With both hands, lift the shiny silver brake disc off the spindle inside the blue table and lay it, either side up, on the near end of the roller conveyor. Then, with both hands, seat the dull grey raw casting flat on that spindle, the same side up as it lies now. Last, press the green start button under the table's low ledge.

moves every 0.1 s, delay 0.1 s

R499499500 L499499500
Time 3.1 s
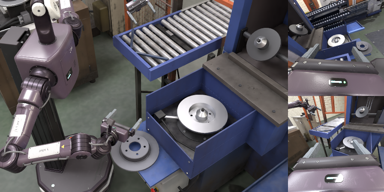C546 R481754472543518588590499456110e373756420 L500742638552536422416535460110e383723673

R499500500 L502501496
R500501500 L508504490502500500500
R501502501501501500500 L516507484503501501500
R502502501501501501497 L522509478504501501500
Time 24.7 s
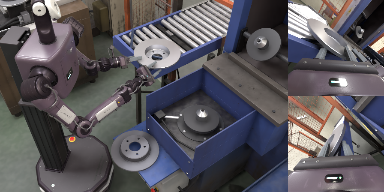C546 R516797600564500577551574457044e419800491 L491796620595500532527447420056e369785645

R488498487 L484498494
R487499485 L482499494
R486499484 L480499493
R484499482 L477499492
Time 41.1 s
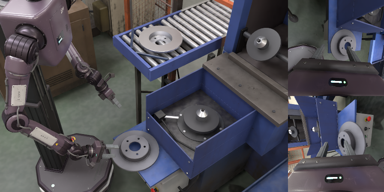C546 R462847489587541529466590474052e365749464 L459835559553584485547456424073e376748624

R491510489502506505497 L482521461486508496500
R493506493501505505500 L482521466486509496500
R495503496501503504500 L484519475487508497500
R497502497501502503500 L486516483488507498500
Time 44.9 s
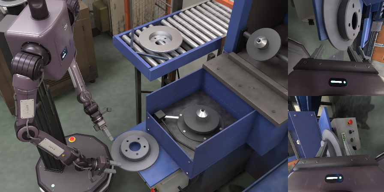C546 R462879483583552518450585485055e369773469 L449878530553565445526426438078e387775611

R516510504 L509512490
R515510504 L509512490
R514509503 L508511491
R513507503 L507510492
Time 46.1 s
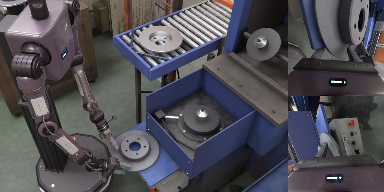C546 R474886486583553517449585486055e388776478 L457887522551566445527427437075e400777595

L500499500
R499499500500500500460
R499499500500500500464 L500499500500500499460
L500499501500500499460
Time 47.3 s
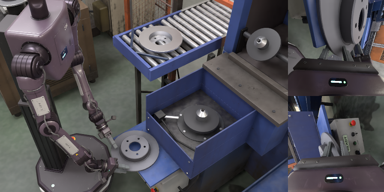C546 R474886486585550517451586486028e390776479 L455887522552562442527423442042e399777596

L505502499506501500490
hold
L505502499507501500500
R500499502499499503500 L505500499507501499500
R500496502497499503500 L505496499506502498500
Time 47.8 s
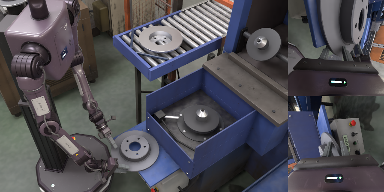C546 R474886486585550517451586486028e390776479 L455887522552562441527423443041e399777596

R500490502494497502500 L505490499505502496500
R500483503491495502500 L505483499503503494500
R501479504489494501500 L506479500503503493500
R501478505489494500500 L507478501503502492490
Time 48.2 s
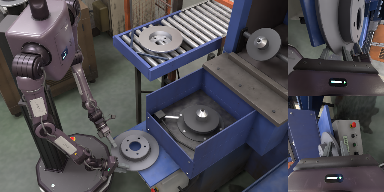C546 R475883486585551515452585478027e383776476 L455884522553559440523421443039e397777599

R504477509490495500500 L508477500501502491500
R504479513490495500500 L509478500501502491500
R505479518491494499500 L510478499502502491500
R505479522491493499500 L511477498503502491500
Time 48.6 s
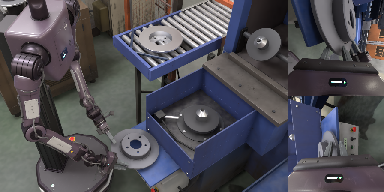C546 R474876486584553511455580460022e375774470 L455876523558552438515418445038e393777605

R506479524491493498500 L512476497503502490500
R508479524491492498500 L513475496503501490500
R510477525491491497500 L514473495504501489500
R510476524491490495500 L515472494505501488500
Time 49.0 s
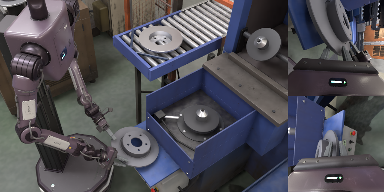C546 R474871487584554507457573447022e371773467 L456870524564547439509417445038e389776608

R510476524492489494500 L514473493507502487500
R511475524492489492500 L514472493509502485500
R511474524493489491500 L514473492510502485500
R511474524493488491500 L513474492512503485500e499500498
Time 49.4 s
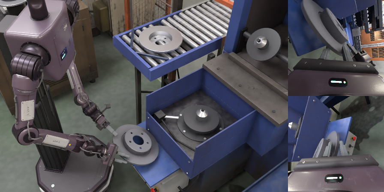C546 R476862488586551503464564432024e370771464 L460860525574537444499417444039e386775609

R509472524494489491500 L510474491513504486500
R506469524498490492500 L507472490512505486490
R502467522501492493500 L503469489512505485490
R500464520 L500466487510506485490
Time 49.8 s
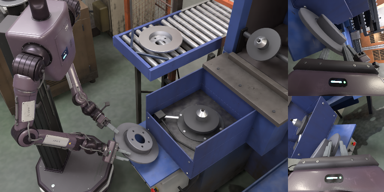C546 R478857488587549502471556422023e369770461 L462854525578536449498420440043e382774609

R500463521 L498462485508506484490
R496477501 L500462491506505486490
R498475499 L502463497504504490490
R499472499 L503462497502502493463
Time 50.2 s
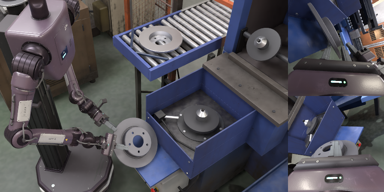C546 R477844492590544508478559422000e365766455 L460844522579534449490425434037e380773612

R499468500500499499500 L504456496500501494500
R499465501 L503455498
R500464502 L499464502
R501463502 L501463502
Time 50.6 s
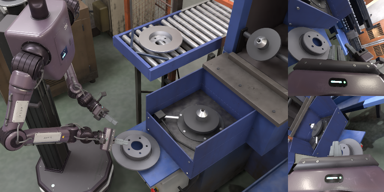C546 R476830492590543509480559422000e362760448 L461828521579532448486427433000e378771618

R501464501 L500463501
R500465501 L499464501
R499468501 L499469501
R499476501 L499477501
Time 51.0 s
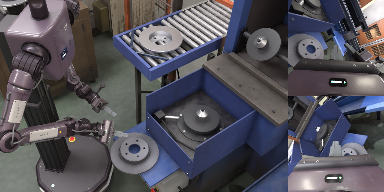C546 R477814492590543509480559422000e360755442 L461812521579531448485427433000e376769623

R499485501 L499485501e495498500
R500493501 L499493501
hold
hold
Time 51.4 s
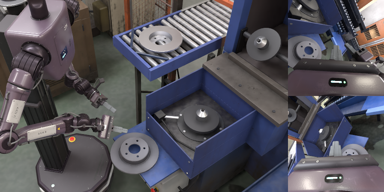C546 R476807492590543509480559422000e360752439 L461805521580531448485427433000e374768624

R496506500501501500514 L498507502499500501514
R491515498503501501515 L495516504499500502520
R487524496505502501500 L491525507499500504500
R484531493507502502527 L488532508499501506535
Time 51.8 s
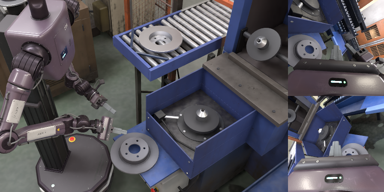C546 R475811491590543509478561424000e359752440 L460808521579532448486426434000e374768624

R481538492510503503500 L487539509499501507500
R479543491511504503530 L486545510499501509539
R477546491512504503500 L485547510499501510500
R478545491513505504515 L485547511498501510529
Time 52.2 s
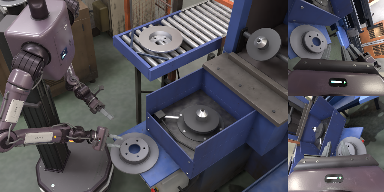C546 R469825488589545511473569433031e356753442 L455823524575538447492424435033e375768625

R478544490513505504500 L484547512498501511500
R479543490514505504500 L485546512498501512506
R482537492514505504500 L487539510499501512500
R486528494512504504500 L489530508499501510500
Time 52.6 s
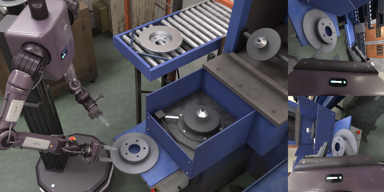C546 R458848483587548515464580453053e355757448 L448847530566550444506422438071e377769625

R491517497509503504500 L493519506499501508500
R495508499506502502504 L496510504499501506500e499500500
R498503500503501501500 Le498500499
hold
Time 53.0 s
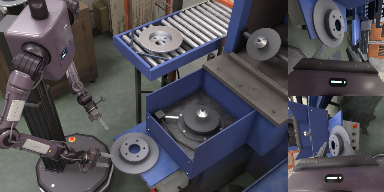C546 R453857481585549518458585467053e355760451 L445857532559557442515422439071e378769625

R499499500500500500497
hold
hold
R500499501500500500507
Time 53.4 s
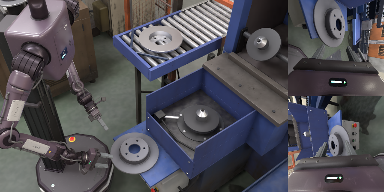C546 R453857480585549518458585468057e355760451 L445857532558557442515422439071e378769625

hold
hold
L499500501
hold
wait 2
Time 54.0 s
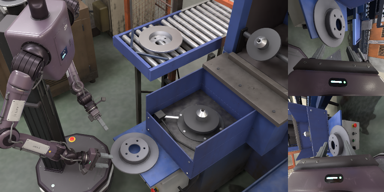C546 R453857481585549518458585468054e355760451 L445857532558557442515422439071e378769625

R499502501 L500502501
R499508501e498509503 L500508501e500509500
R500515501e497517502 L500516500e500517500
R500522501e500522502 L500522500e500521499
R500525500e502523503 L500524500e501522497
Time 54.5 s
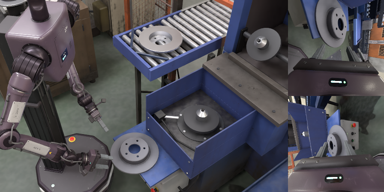C546 R453862481585550518457585468054e355764452 L445861532558557442515422439071e378773624

R500522500e501522501 L500522501e501521499
R500519501e500520499 L500520501e500520500
R499517501e499519499 L499518501e500519501
R499513500e497516497 L499513501e498518503
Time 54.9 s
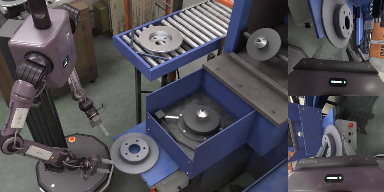C546 R453872481585549518458585468054e355774452 L445872532558557442515422439071e378783624

Re498508496 Le498510503
hold
hold
R500500501
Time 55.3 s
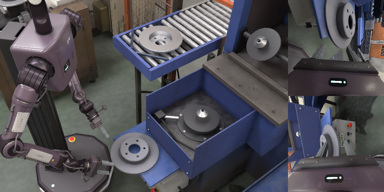C546 R453875481585549518458585468054e355778451 L445875532558557442515422439071e377787625

hold
R501500501 L500501500
R505502502 L503503497
R509505503 L507506494
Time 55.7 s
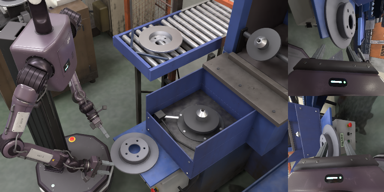C546 R454875481585549518458585468054e355778451 L445875532558557442515422439071e378787625

R514508504 L510509491
R517510504 L512511489
R518510505 L512511489
R517510504 L512511489
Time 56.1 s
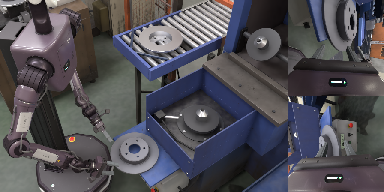C546 R460879482585549518458585468054e359782454 L450880527558557442515422439071e381790619

R516509504 L511511489
R515508504 L510510490
R514507503 L509509492
R512507503 L508508493
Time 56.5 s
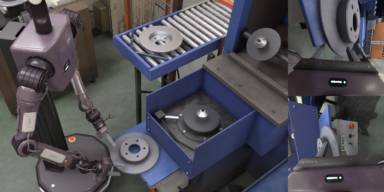C546 R468884484585549518458585468054e366786458 L455885523558557442515422439071e387793612

R508505503 L506506494
R505503503 L504503496
R502501501
hold
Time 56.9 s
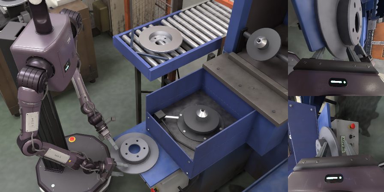C546 R471886485585549518458585468054e370788461 L457887520558557442515422439071e390794608

hold
R499499500499500500460 L499500500500500500460
R499499500499500500460 L499500500500500500460
R500500501500500500460 L500499500500500500460
R500500501 L500499501
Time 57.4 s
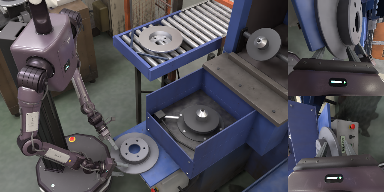C546 R472886485585549518458585468054e370788461 L457887520558557442515422439071e390794607

R500499501500500500460
R499499500500500500468 L500499501500500500460
L499499501500500500460
L500500500502500500490
